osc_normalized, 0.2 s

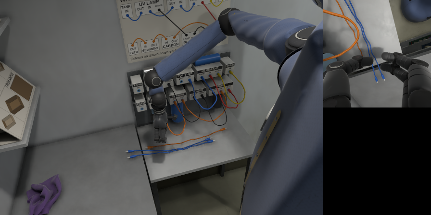R 653 -427 899, 1 -3 -100, -22 97 -3, 18, tips 0 -21 159, 15 20 160, -15 19 160. Base. Camera 152 473 1883, 38 -70 -61, -91 -41 -9

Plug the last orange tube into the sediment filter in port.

[0.267, -0.044, -0.213, 0.012, 0.020, 0.254, 0.77, 0.000, 0.000, 0.000, 0.000, 0.000, 0.000, 0.000, 0.000, 0.000, 0.000, 0.000, 0.000]
